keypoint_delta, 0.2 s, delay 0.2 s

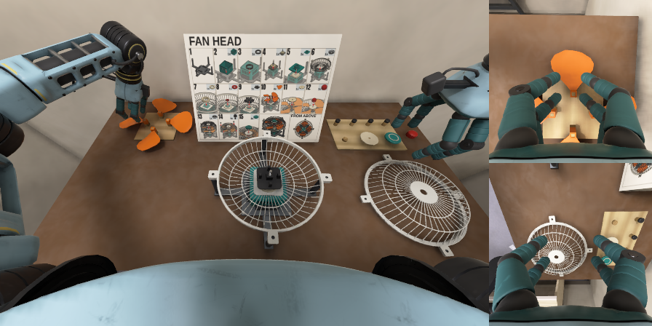R 350 249 222, 0 100 0, 1 0 100, 65, tips 18 -41 131, 19 41 131, -19 41 131, -19 -42 131. L -375 374 443, -42 91 0, 0 0 100, 28, tips 18 23 131, 19 -22 131, -19 -22 131, -19 22 131. Base. Head 0 57. Camera 445, 0 84 54, 100 0 0

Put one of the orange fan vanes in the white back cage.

R500500500500500505500500496t500500500i500500500m500500500r500500500 L499528507499499493499499507t500494500i500506500m500507500r500494500 B500500500
